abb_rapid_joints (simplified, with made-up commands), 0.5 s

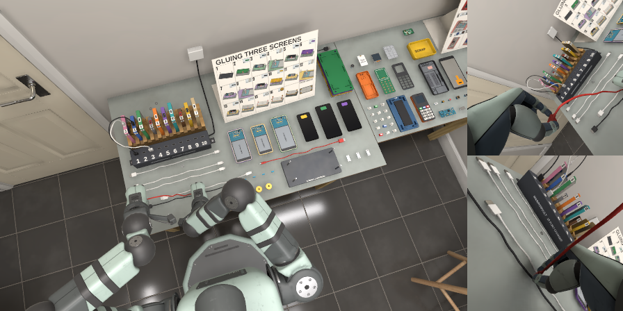R joints 112 -17 52 109 70 25 35, 435 13 27, 9 -12 -99, 100 0 9, 0, tips 13 30 104, 13 47 106, 5 38 53, -8 37 47. L joints 162 32 57 130 68 -14 -3, 414 171 302, 0 14 -99, -100 0 0, 6, tips 13 -26 104, 13 -50 105, 6 -38 53, -9 -36 47. Torso joints 699. Base. Camera 230 -40 1253, 25 -9 -96, -28 -96 2
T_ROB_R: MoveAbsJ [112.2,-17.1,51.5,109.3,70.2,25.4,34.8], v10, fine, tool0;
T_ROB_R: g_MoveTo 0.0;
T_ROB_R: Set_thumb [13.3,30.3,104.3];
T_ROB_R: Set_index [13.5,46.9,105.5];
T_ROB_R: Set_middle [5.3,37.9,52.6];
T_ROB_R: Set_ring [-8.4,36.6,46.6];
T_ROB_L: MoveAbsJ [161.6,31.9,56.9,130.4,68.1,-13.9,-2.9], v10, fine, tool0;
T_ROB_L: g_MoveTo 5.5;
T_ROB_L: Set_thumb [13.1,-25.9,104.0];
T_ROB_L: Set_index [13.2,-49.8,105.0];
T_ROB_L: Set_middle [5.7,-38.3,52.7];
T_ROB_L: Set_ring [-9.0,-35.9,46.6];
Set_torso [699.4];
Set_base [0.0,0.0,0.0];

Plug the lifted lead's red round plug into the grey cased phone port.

T_ROB_R: MoveAbsJ [111.9,-18.8,51.2,107.6,71.7,23.2,34.1], v20, fine, tool0;
T_ROB_R: Set_thumb [13.6,39.0,101.5];
T_ROB_R: Set_index [15.2,36.4,101.8];
T_ROB_R: Set_middle [5.3,38.0,52.6];
T_ROB_R: Set_ring [-8.3,36.7,46.6];
T_ROB_L: MoveAbsJ [161.6,31.8,56.9,130.3,68.1,-13.9,-2.9], v10, fine, tool0;
T_ROB_L: g_MoveTo 0.0;
T_ROB_L: Set_thumb [13.9,-35.2,101.3];
T_ROB_L: Set_index [14.2,-41.2,102.0];
T_ROB_L: Set_middle [5.7,-38.2,52.6];
T_ROB_L: Set_ring [-9.0,-35.9,46.5];
